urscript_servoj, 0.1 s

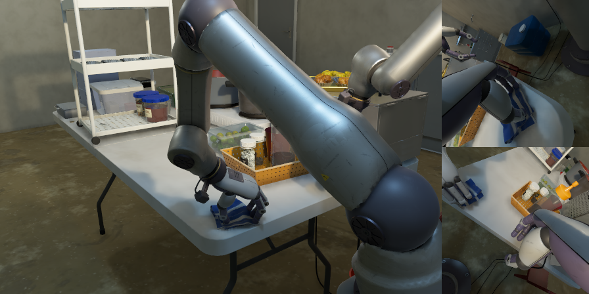R joints -37 37 120 -67 23 73, 447 50 135, -20 -8 -98, 90 39 -21, 44, tips 16 21 137, 25 81 138, 5 81 137, -15 82 134. L joints 23 35 107 39 40 -158, 429 304 19, 34 -4 -94, 8 100 -1, 52, tips 16 -18 137, 26 -88 138, 5 -85 138, -14 -81 134. Camera -368 519 481, 93 -20 -32, -22 -98 -3
servoj([-0.6500, 0.6511, 2.1012, -1.1663, 0.3953, 1.2695]) # right
rq_move(149) # right
set_thumb([0.016, 0.021, 0.137]) # right
set_index([0.025, 0.081, 0.138]) # right
set_middle([0.005, 0.081, 0.137]) # right
set_ring([-0.015, 0.082, 0.134]) # right
servoj([0.4086, 0.6043, 1.8737, 0.6730, 0.6987, -2.7492]) # left
rq_move(129) # left
set_thumb([0.016, -0.018, 0.137]) # left
set_index([0.026, -0.088, 0.138]) # left
set_middle([0.005, -0.085, 0.138]) # left
set_ring([-0.014, -0.081, 0.134]) # left

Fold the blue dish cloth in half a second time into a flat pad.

set_thumb([0.016, 0.021, 0.136]) # right
set_ring([-0.014, 0.082, 0.134]) # right
servoj([0.4036, 0.6137, 1.8570, 0.6610, 0.6944, -2.7365]) # left
rq_move(134) # left
set_index([0.026, -0.085, 0.138]) # left
set_ring([-0.015, -0.081, 0.134]) # left
